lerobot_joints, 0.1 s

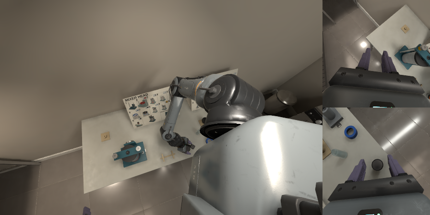R joints 27 40 -105 88 -56 -20 135, 6 -240 95, -59 0 -81, 0 100 0, 64. L joints 67 59 -105 118 -23 -40 -80, 470 197 344, 55 -21 -81, -36 -93 0, 34. Torso joints 738. Camera 174 -61 1050, 10 -43 -90, -97 -22 0
{"right_j1.pos": 26.7, "right_j2.pos": 40.2, "right_j3.pos": -104.7, "right_j4.pos": 88.4, "right_j5.pos": -56.4, "right_j6.pos": -19.5, "right_j7.pos": 135.1, "right_grip.pos": 68, "left_j1.pos": 66.9, "left_j2.pos": 58.6, "left_j3.pos": -104.9, "left_j4.pos": 117.7, "left_j5.pos": -23.2, "left_j6.pos": -40.2, "left_j7.pos": -79.7, "left_grip.pos": 36, "t1.pos": 737.7}

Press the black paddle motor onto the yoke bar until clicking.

{"right_j1.pos": 25.6, "right_j2.pos": 38.0, "right_j3.pos": -104.8, "right_j4.pos": 83.7, "right_j5.pos": -55.0, "right_j6.pos": -18.4, "right_j7.pos": 132.7, "right_grip.pos": 68, "left_j1.pos": 66.9, "left_j2.pos": 58.7, "left_j3.pos": -104.9, "left_j4.pos": 117.7, "left_j5.pos": -23.2, "left_j6.pos": -40.2, "left_j7.pos": -79.7, "left_grip.pos": 36, "t1.pos": 737.6}
